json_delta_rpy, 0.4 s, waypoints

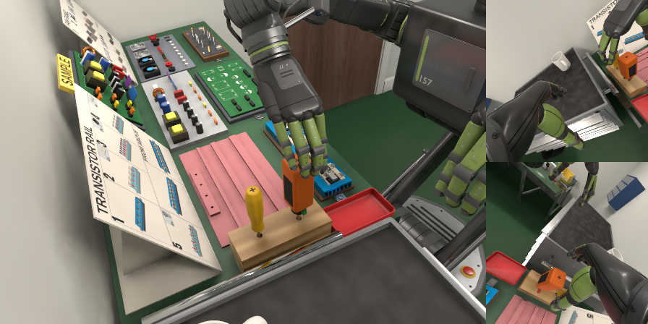R 554 72 1061, -1 0 -100, 9 100 0, 96, tips 15 -12 123, 21 103 125, 4 106 125, -12 105 122, -27 100 104. L 458 289 1124, 0 0 -100, -100 0 0, 96, tips 15 12 123, 21 -106 124, 4 -106 125, -13 -107 122, -28 -104 102. Base. Camera 814 425 1431, -30 -67 -68, -87 49 -10

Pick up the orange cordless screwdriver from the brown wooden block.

{"right": {"position": {"x": -1.1, "y": 1.2, "z": -33.5}, "rotation": {"roll": -0.2, "pitch": -0.2, "yaw": 5.0}, "grip": 0.78, "thumb": {"thumb_x": 0.1, "thumb_y": 13.6, "thumb_z": 1.3}, "index": {"index_x": 0.8, "index_y": -12.7, "index_z": 0.4}, "middle": {"middle_x": 0.0, "middle_y": -13.6, "middle_z": 0.0}, "ring": {"ring_x": 0.1, "ring_y": -14.8, "ring_z": 0.0}, "little": {"little_x": 0.3, "little_y": -8.8, "little_z": 4.3}}, "left": {"position": {"x": 0.0, "y": -0.1, "z": 0.0}, "rotation": {"roll": 0.1, "pitch": 0.0, "yaw": 0.0}}}
